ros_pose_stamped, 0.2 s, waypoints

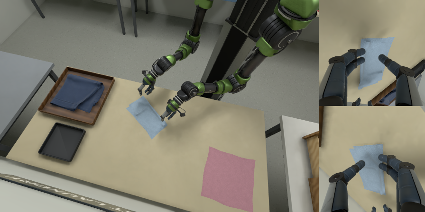R 590 -117 83, 41 1 -91, -91 4 -41, 30, tips 0 -24 145, 12 23 147, -12 23 147. L 587 112 83, 41 0 -91, 91 7 41, 30, tips 0 24 145, 12 -23 146, -12 -23 147. Base. Camera 889 399 1016, -30 -36 -88, -80 60 3
right_pose: {position: {x: 0.5898, y: -0.1170, z: 0.0829}, orientation: {x: -0.678, y: 0.705, z: -0.141, w: 0.152}}
right_gripper: {position: 0.0303}
right_thumb: {thumb_x: 0.0000, thumb_y: -0.0243, thumb_z: 0.1452}
right_index: {index_x: 0.0115, index_y: 0.0230, index_z: 0.1467}
right_middle: {middle_x: -0.0115, middle_y: 0.0232, middle_z: 0.1467}
left_pose: {position: {x: 0.5865, y: 0.1116, z: 0.0828}, orientation: {x: 0.669, y: 0.714, z: 0.141, w: 0.153}}
left_gripper: {position: 0.0303}
left_thumb: {thumb_x: 0.0000, thumb_y: 0.0241, thumb_z: 0.1454}
left_index: {index_x: 0.0115, index_y: -0.0231, index_z: 0.1464}
left_middle: {middle_x: -0.0115, middle_y: -0.0234, middle_z: 0.1467}
base: {forward: 0.0000, left: 0.0000, turn_left: 0.000}

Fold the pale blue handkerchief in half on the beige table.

right_pose: {position: {x: 0.6179, y: -0.1164, z: 0.0821}, orientation: {x: -0.686, y: 0.700, z: -0.136, w: 0.145}}
right_gripper: {position: 0.0308}
right_index: {index_x: 0.0115, index_y: 0.0232, index_z: 0.1468}
right_middle: {middle_x: -0.0115, middle_y: 0.0229, middle_z: 0.1466}
left_pose: {position: {x: 0.6142, y: 0.1077, z: 0.0831}, orientation: {x: 0.674, y: 0.712, z: 0.135, w: 0.146}}
left_gripper: {position: 0.0304}
left_index: {index_x: 0.0115, index_y: -0.0233, index_z: 0.1468}
left_middle: {middle_x: -0.0115, middle_y: -0.0236, middle_z: 0.1461}
